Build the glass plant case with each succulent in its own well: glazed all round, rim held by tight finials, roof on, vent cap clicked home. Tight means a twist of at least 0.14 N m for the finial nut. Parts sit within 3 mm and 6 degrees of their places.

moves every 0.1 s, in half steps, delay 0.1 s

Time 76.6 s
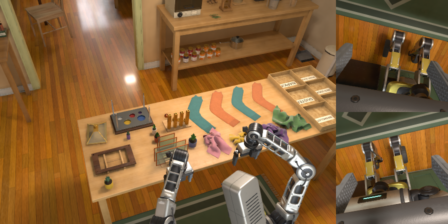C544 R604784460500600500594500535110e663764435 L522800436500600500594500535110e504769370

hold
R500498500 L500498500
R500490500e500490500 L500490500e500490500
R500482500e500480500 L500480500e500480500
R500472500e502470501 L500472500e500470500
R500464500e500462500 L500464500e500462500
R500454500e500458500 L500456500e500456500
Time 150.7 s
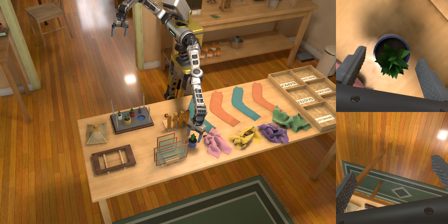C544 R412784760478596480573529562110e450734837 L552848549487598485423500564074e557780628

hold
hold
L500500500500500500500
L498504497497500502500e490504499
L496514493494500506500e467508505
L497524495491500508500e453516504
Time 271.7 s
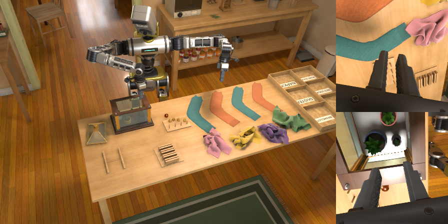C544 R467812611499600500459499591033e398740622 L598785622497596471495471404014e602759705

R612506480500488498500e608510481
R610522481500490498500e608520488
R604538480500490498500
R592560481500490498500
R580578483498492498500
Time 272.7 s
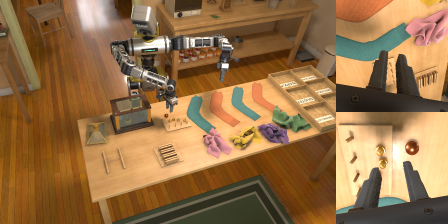C544 R515838603499600501445499583033e448762619 L598785622497596471495471404014e602759705

R527548492498498498500
R511524494
R502508498500498500500
hold
hold
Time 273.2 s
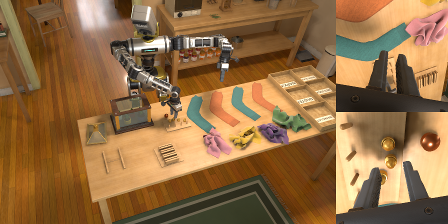C544 R521849602499600500443499582033e457771623 L598785622497596471495471404014e602759705

R500522498
R501542496
R502548498
R502536498
R500522500
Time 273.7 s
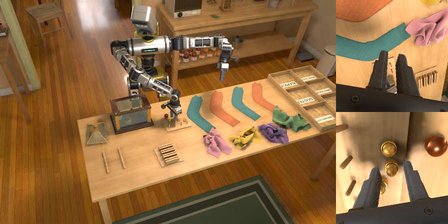C544 R521856602499600501443499582033e458776625 L598785622497596471495471404014e602759705

hold
hold
hold
R500498500500500500467
hold
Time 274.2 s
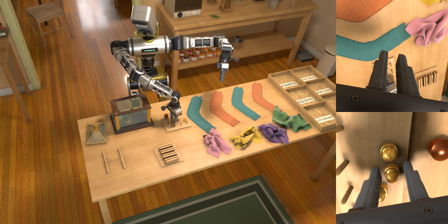C544 R521859602499600500442499582033e459778626 L598785622497596471495471404014e602759705

R500500500
hold
R500488500
R498464500
R491432498
R478406494
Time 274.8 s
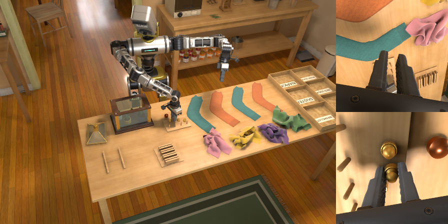C544 R521855602499600500442499582019e458776625 L598785622497596471495471404014e602759705

R470392494
R462386494
R456388493e446420487
R445392489
R426410487
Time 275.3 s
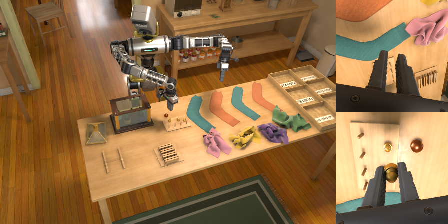C544 R513828600500600500442500582019e446757619 L598785622497596471495471404014e602759705

R404434481
R389460478
R385480477
R402500482500502500500
R436518489
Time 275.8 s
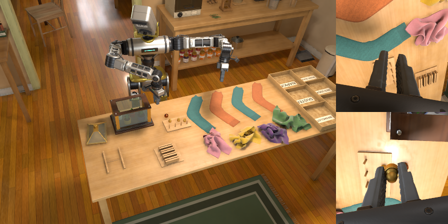C544 R491812596500600500442500582019e421746617 L598785622497596471495471404014e602759705

R468524494
hold
R498504498
hold
hold
R500506500
